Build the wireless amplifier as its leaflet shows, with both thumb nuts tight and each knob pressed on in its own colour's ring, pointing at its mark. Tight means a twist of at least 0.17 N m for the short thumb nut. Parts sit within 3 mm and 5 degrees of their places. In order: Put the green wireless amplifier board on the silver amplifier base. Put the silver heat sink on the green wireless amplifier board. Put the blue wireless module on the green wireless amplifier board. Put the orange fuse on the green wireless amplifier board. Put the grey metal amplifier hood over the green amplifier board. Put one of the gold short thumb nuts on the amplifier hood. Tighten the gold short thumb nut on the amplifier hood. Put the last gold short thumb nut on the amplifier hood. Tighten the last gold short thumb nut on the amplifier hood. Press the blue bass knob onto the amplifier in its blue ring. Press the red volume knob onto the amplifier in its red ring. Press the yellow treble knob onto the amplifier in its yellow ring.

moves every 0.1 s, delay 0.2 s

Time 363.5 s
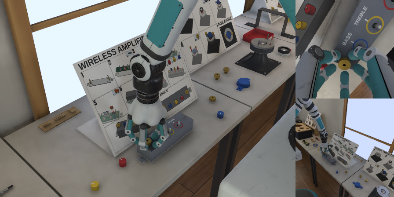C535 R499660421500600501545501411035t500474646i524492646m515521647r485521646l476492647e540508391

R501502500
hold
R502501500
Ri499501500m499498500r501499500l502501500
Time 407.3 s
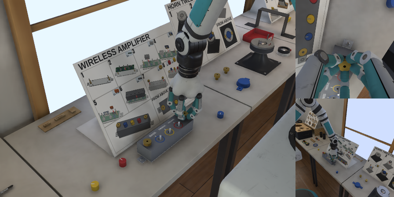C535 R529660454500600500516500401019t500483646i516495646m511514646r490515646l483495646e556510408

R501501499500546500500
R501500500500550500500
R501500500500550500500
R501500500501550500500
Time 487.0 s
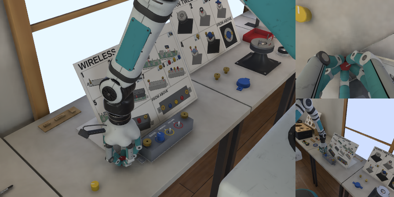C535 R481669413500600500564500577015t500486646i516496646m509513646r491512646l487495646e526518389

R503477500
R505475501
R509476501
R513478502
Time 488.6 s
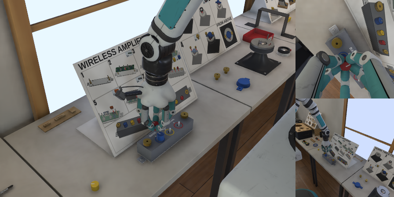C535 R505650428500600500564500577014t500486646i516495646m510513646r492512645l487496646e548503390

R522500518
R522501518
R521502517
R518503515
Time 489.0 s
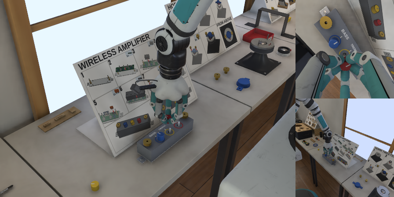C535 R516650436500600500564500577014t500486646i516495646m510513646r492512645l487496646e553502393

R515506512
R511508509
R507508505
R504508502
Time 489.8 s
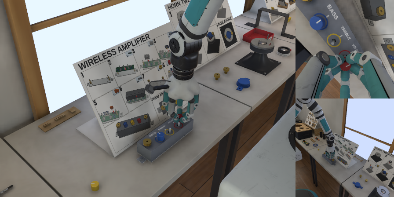C535 R524656444500600500564500577014t500486646i516495646m510513646r492512645l487496646e555505401

hold
R501499499502500500500
R501500498504499501500
R501500498503499501500
R501501499
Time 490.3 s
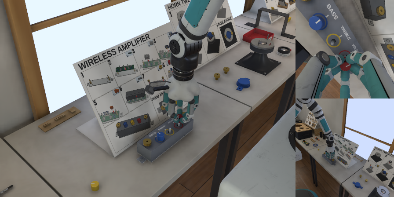C535 R524656444500600502564498577014t500486646i516495646m510513646r492512645l487496646e554505400

hold
R500502500
R501502500
R501502499t501524483i465509471m479470472
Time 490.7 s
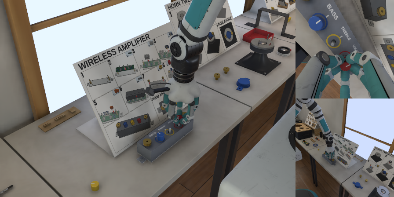C535 R524656443499600504563497577014t500486646i516495646m510513646r492512645l487496646e554505400

Rt501524484r519475477
Rt501524484
R501499500t501524484
Rt501524484
Rt501524484
R501501500t501524484
R501502499t501524484
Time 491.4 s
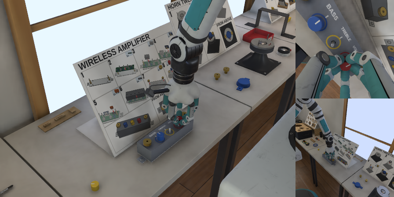C535 R524657443499600504563497577014t500486646i515495646m510513646r492512645l487496646e554506401

R501503499t502524484
R501503500t502524484
R501502500t502524484
R501502500t502524484
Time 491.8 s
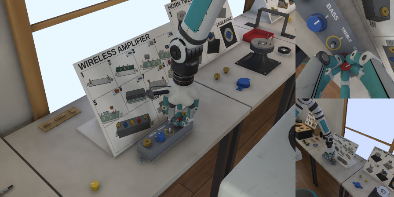C535 R524659443500600504563497577014t500486646i515495646m510513646r492512645l487496646e553506401

R501502500t502524484
R501502500t502524484
R501502500t502524484l529511477
R501503500t502524484
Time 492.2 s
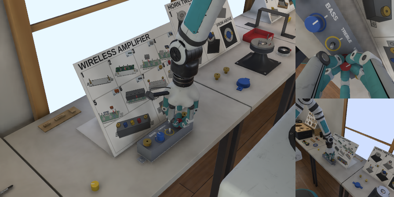C535 R524660443500600504563497577014t500486646i515495646m510513646r492512645l487496646e553507402

R502504500t502524484
Rt502524483r518475477
Rt502524483i465509470m479470471
Rt502524483
Rt502524484r518475478
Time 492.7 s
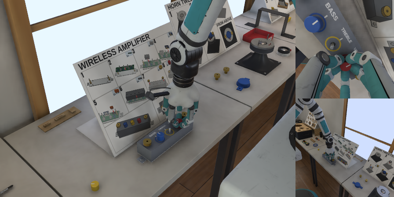C535 R524660443499600504563498577014t500486646i515495646m510513646r492512645l487496645e553507403

Rt502524484i465509471
Rt502524484
R501503500t502524484
R501501500t502524484
R502500500t502524484
R502499500t502524484
R501497500t502524484
Rt502524484
R501497499t502524484
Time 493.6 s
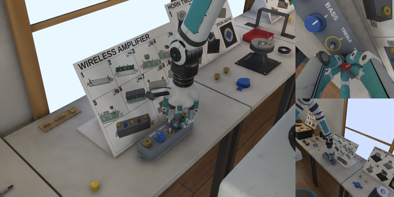C535 R524660443500600503563498577014t500486646i515495646m510513646r492512645l487496645e553507402

Rt502524484l528511478
Rt502524484r518475478
Rt502524484i465509470
Rt502524484
R501500500t502524484
R501502500t502524484
R501503500t502524484
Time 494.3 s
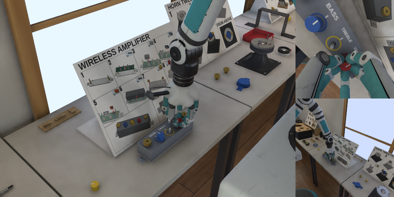C535 R524659443500600504563497577014t500485646i515495646m510513646r492512645l487496645e553507402

R501503500t502524484
R501504500t502524484
R502505500t502524484
Rt502524484
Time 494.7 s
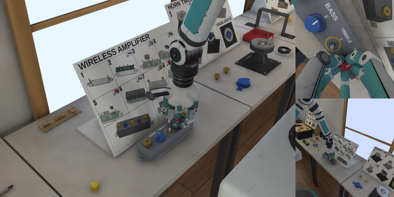C535 R524660443499600504563497577014t500486646i515495646m510513646r492512645l487496645e553507402

Rt502524484
Rt503524484r517475479l528511479
Rt503524484
Rt503524484
R501503500t503524484
R501502500t503524484
R502501500t503524484
R502500499t502519488i472507479m484476479r513481485l522508485
Rt501507497i489503495m494491495r505493496l508503496
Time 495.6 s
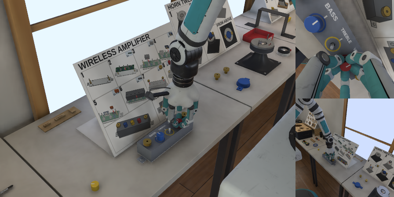C535 R524660443499600504563498577014t500486646i515495646m510513646r492512645l487496645e552508403

R501500500t500499500i500500501m499500500r501500500l501500500
Ri500500499m500501500r500501500l499500500
Rt500500499i500500499r500500499
Rt500500499m500500499r500500499l500500499
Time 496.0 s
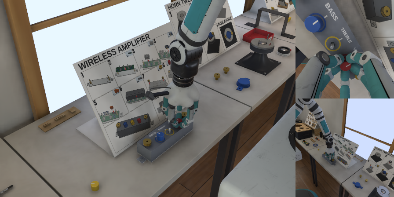C535 R524660443499600504563498577016t500485646i516495647m510513647r491513646l487496646e553507402

Rt500498499i502499499m501502499r498502499l498500499
Rt500494500i504498499m503504499r496505500l493498499
Rt500493501i505498500m503505500r495506501l492498500
Rt500495501m502503501r497503501l494498501
Rt500499500i501500501r499501501l498499501
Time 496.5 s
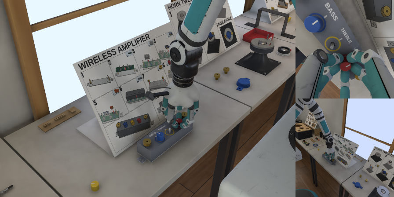C535 R524660443500600504563497577023t500481646i519494646m512516646r489516645l483495645e553508402

hold
Rm499499500
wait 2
R501497500
R501495500
R501492500
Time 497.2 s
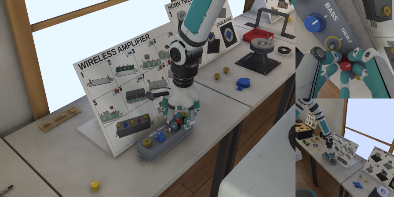C535 R524660443499600504563497577030t500477646i522493647m513519647r486519647l478493646e553507402

R500490500
R500487499500502500500
R501486498499503500500
R502485496499504500500
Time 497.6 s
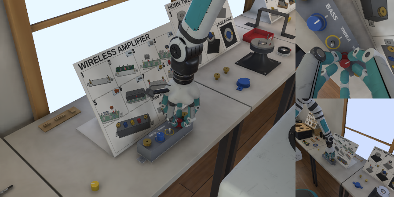C535 R524657444499600504563497577030t500477646i522493647m513518647r486519647l478493646e554506401

R502486495498504500500
R501488495498504500500
R502490495498504500500
R502492496499503500500
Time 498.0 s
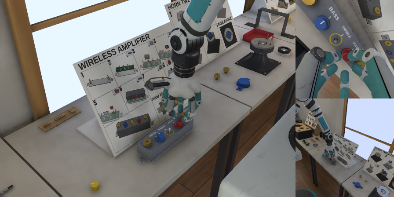C535 R524652442500600503567498574030t500477646i522493647m513518647r486519647l478493646e557502396

R502495497499503500500
R501498498
hold
hold
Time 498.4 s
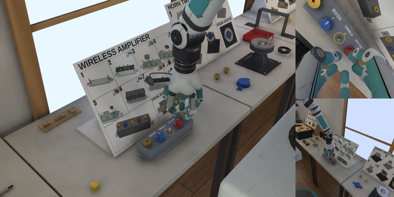C535 R525648440500600500571500570030t500477646i522493647m513518647r486519647l478493646e558501394

Rt500500501i501500500m501501500l499500501
Rt500490504i513495504m506508503r494508503l487496504
Rt500469507i543486506m519525506r482525506l463488507
Rt500452504i564479498m529540504r469543504l429477495
Rt500449497i572477482m530541498r470541499l431478485
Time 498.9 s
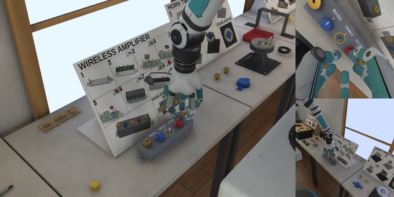C535 R525648440500600500572500570040t500471649i529491649m516523648r484523648l472491649e558501394

Rt500464494i549484480m524533494r477532494l446483477
Rt500478494
Ri512496491l486495489
Ri508497493l494498495
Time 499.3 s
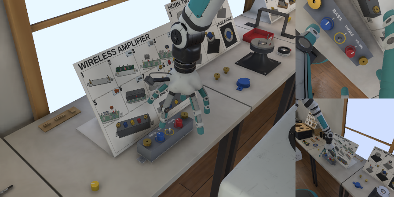C535 R525648440500600500572500570144t500419649i599468640m547564650r453565650l402468640e558501394

Rt500499500r499501499
Rt500503500m500500499
R500499498t500509500m497497499r502497499
R498499496500502500500t500511500m495494500r504494500
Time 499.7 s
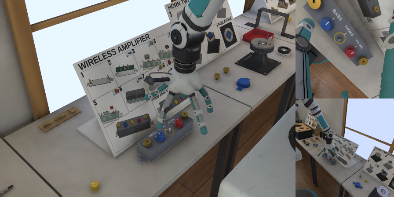C535 R525648440500600500572500570158t500409646i610464632m553573647r448572647l387464629e558501394

R494499493500503500500t500511500m494492500r506492500
R492499490500504500500t500509500m494492500r506492500
R489499486500504500500t500507500m494492500r506492500
R487499484500504500500t500505500m494492500r506492500
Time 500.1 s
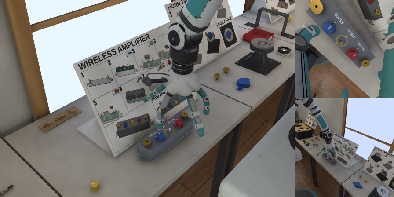C535 R522648438500600500574500567143t500422647i609464633m547565647r453565647l387464629e558500393

R485499482500505500500t500504500m494491500r506491500
R484499481500505501500t500505500m493491500r506491500
R483498480500504501500t500506500m493491500r506491500
R482498480500504500500t500507500m493491500r507491500
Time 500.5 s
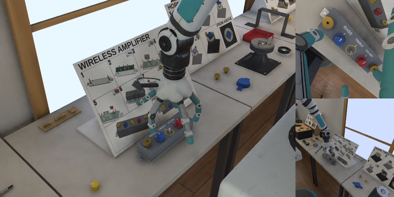C535 R516648430500600500579500562122t500429647i609464633m540555647r460555647l387464629e555500390

R482499480500504500500t500508500m494490500r507491500
R483500480500504501500t500508500m493490500r507491500
R484500480500505501500t500508500m493490500r507491500
R484499481499505500500t500508500m493490500r507490500
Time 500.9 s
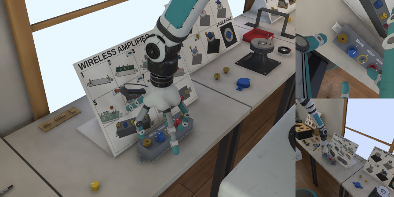C535 R508647422501600501582499557101t500437647i609464633m533545647r467546647l387464629e552500386

R482499481499504500500t500509500m493491500r507490500
R482499481500504501500t500510500m493491500r507490500
R482500482500504501500t500510500m493491500r507490500
R481501483500504500500t500511500m497495500r503495500
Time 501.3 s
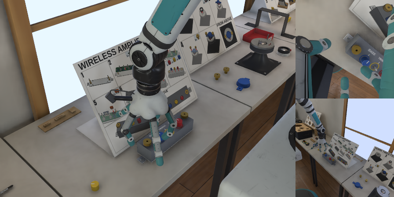C535 R499647413500600500586499551072t500449647i609464633m524533647r476533647l387464629e548500382

R480503484499505500500t500511500m497495500r503495500
R480503485499505501500t500511500
R479503487500504501500t500501499m499498499r502498499
R480503486500504500500t500505498i503499498m497496498r504496498l502500501
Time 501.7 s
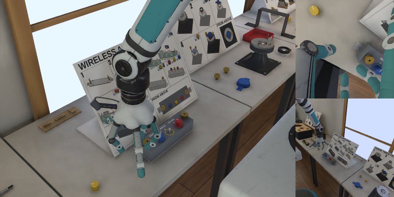C535 R491648406501600500589499545054t500460647i609464633m519526647r481526647l387464629e543502379

R479503486500504501500t500503500i504499496m499500500r501500500l500500499
R479504486500504501500i503499497m500501500l499500499
R480504487500504500500t500503501
R480505488t500503499i500500501m499498499r501497499l500500501
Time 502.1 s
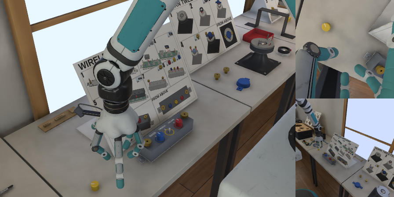C535 R480650399500600501592500538044t500468646i611464630m517523646r484523646l389464630e537505377

R481508489499501501500t500502500i501500500m501500500r499500500l500500501
R482512490
R484515492m501501501
R487518495l499499499
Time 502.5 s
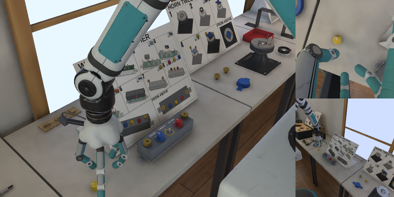C535 R472653394500600500593500535041t500470646i612463630m517523646r483523646l387464629e530509375

R490520497
R493520498
R497518498
R500516499
